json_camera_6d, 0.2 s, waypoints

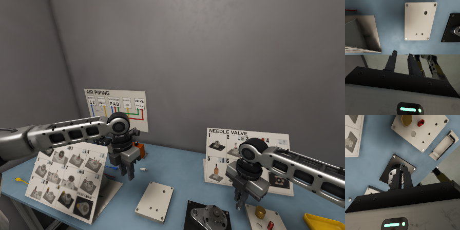R 240 301 411, 0 94 33, 50 28 -82, 7. L -169 222 433, 0 94 33, 87 16 -46, 30. Base. Camera 565, 0 -94 -33
{"right": {"position": [0.240, 0.301, 0.411], "rotation": [0.864, -0.165, 0.476, 0.503, 0.284, -0.816], "gripper": 0.007}, "left": {"position": [-0.169, 0.222, 0.433], "rotation": [0.493, -0.286, 0.821, 0.870, 0.165, -0.465], "gripper": 0.030}, "base": [0.000, 0.000, 0.000]}

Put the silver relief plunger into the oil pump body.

{"right": {"position": [0.185, 0.299, 0.417], "rotation": [0.864, -0.164, 0.476, 0.503, 0.287, -0.815], "gripper": 0.000}, "left": {"position": [-0.169, 0.222, 0.433], "rotation": [0.493, -0.287, 0.821, 0.870, 0.164, -0.465], "gripper": 0.030}, "base": [0.000, 0.000, 0.000]}
